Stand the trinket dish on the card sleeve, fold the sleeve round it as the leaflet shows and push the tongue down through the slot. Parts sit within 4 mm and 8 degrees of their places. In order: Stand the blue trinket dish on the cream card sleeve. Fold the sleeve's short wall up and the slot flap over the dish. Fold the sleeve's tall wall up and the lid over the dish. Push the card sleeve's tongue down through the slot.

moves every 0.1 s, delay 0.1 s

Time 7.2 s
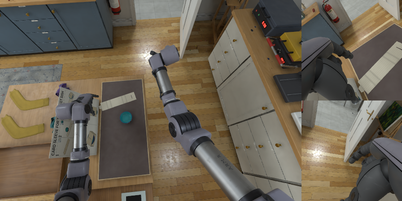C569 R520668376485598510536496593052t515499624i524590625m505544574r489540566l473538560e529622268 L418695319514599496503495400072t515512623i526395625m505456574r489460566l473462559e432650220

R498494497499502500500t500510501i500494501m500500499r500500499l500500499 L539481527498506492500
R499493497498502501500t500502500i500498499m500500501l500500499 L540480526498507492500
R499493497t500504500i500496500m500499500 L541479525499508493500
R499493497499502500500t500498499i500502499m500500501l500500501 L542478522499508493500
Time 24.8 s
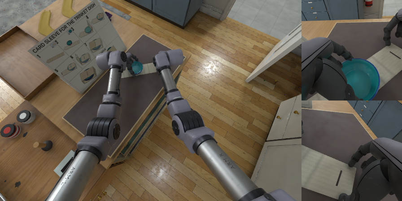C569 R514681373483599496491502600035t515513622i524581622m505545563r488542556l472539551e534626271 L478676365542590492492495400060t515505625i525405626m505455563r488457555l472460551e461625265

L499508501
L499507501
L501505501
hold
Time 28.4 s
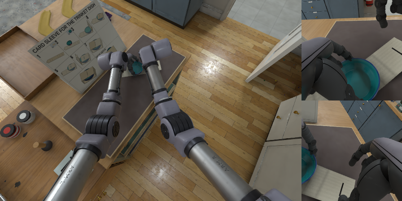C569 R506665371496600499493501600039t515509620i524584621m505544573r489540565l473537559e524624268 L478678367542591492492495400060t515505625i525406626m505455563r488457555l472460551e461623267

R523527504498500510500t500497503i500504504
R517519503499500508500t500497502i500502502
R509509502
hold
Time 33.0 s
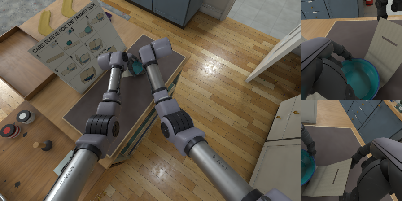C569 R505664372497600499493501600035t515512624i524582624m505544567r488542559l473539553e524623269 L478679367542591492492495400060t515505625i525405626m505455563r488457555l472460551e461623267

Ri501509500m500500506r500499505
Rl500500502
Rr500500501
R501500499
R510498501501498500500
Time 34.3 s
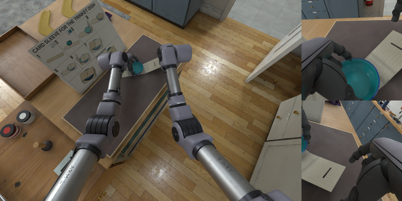C569 R519666372491599509467488594057t515497625i525595625m505543574r489540566l473538560e536633265 L478678367542590492492495400060t515505625i525405626m505455563r488457555l472460551e461623267

R518507496507484503500
R518508496507484503500
R518509496507484504500
R518508495507484504500
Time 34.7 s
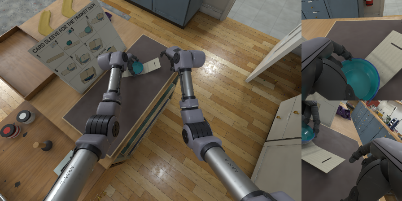C569 R526669370484597517448477582057t515497625i525595625m505543574r489540566l473538560e547637264 L478678367542590492492495400060t515505625i525405626m505455563r488457555l472460551e461623267

R518507495507484504500
R518507496507484504500
R517508496507485503500
R511505497504490502500
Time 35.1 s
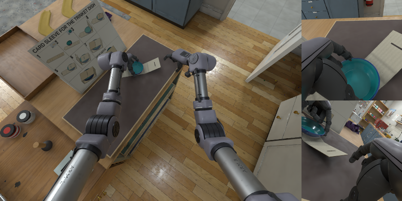C569 R532672369475594522432467565057t515497625i525595625m505543574r489540566l473538560e559639264 L478679367542590492492495400060t515505625i525405626m505455563r488457555l472460551e461623267

hold
hold
hold
hold
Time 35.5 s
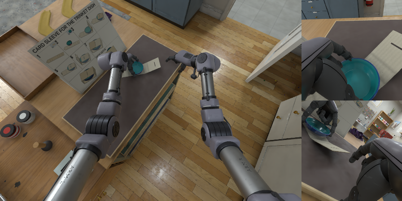C569 R535673368471593523427463557057t515497625i525595625m505543574r489540566l473538560e563638265 L478679367542591492492495400060t515505625i525405626m505455563r488457555l472460551e461623267

Rt516508501i501508498m500500506r500500501
Rt545535495i502521493m500511531r500499516l500499506
Rt557563478i504534484m500553550r499526547l499507528
Rt537580459i504536478m500597529r494577547l492544544
R500500500t498575455i503525481m500597495r492598517l484579523
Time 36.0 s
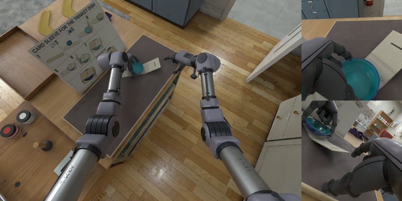C569 R535673368471593523427463558043t560528620i527616619m505555608r489540587l473537569e563638265 L478679367542591492492495400060t515505625i525405626m505455563r488457555l472460551e461623267

Ri502513488r493575487l485571500
Ri500504496m500512492r497532482
Rt490504500i500497503m500491507r499510491l498511492
Rt494494509i499490509m500445521r502479513l501497502
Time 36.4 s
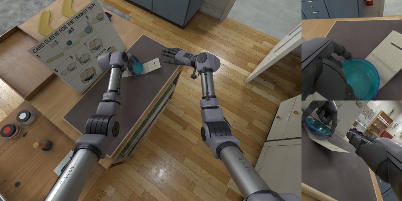C569 R535673368471593523427463558029t560601576i530641599m505650606r481638604l457615592e563638265 L478679367542591492492495400060t515505625i525405626m505455563r488457555l472460551e461623267

Rt490486515i497479517m500404494r507423513l509458514
Rt482481515i497475517m500408453r509399475l516423492
Rt481484511m500448439r505427441l514430460
Rt485489505i499490505
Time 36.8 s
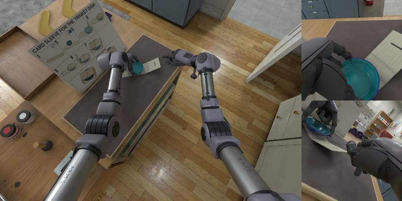C569 R535673368471593523427463558000t548590590i528621616m505552605r488564614l466573604e563638265 L478679367542591492492495400060t515505625i525405626m505455563r488457555l472460551e461623267

Ri500496502m500500487l501494471
Rt497497500m500501496r500501494
R499502499l500501495
R493513497501501501500i500499500m500500499
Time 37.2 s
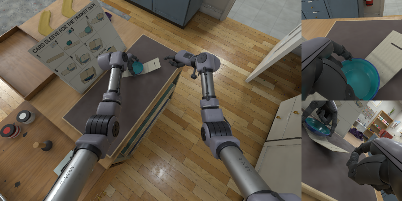C569 R535673368471593523427463558000t533579594i527611621m505540565r489538560l473536557e563638265 L478679367542591492492495400060t515505625i525405626m505455563r488457555l472460551e461623267

R486525494502501502500
R484530493502501503500 Lt502488502
R487525495502501503500
R491515497502500502500
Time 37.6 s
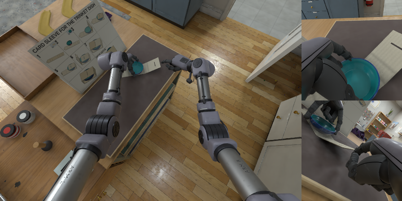C569 R530681366469592525429460558000t533578594i526610621m505540564r489538559l473536554e561640262 L478679367542591492492495400060t515505625i525405626m505455563r488457555l472460551e461623267

R491506497
R492499498
R493494499
R493490498
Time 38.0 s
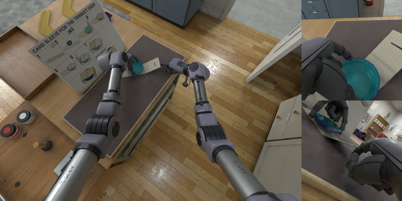C569 R527684366467591527429458557000t533578594i526610621m505540564r489538559l473536554e559641261 L478679367542591492492495400060t516505625i525405626m505455563r488457555l472460551e461623267

R490486497
R486486497500500501500
R483487497501500502500 Lt500488502i499512502
R479486497502500502500
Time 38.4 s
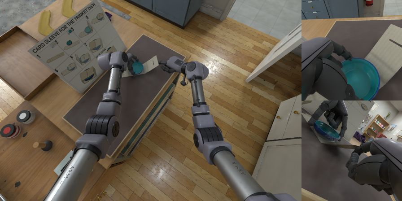C569 R523679365467591527430458557000t533578594i526610621m505540564r489538559l473536554e556642260 L478679367542591492492495400060t516505625i525405626m505455563r488457555l472460551e461623267

R474485496503500503500
R471488496
R471493495
R473498495
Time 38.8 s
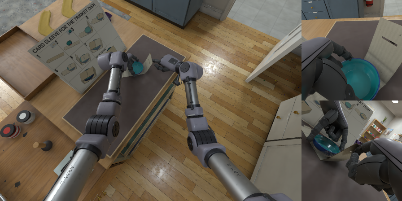C569 R513674363464589529431454556000t533578594i526610621m505540564r489538559l473536554e550643257 L478678367542591492492495400060t515505625i525405626m505455563r488457555l472460551e461623267

R475503494
R478507494
R482509494
R486509496
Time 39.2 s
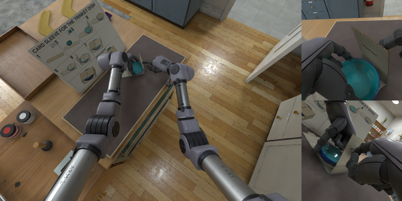C569 R502674361464588530431453556000t533578594i526610621m505540564r489538559l473536554e542643255 L478678367542591492492496400060t515506625i525405626m505455563r488457555l472460551e461623267

R490510497
R493510499
R494511498
R495508499
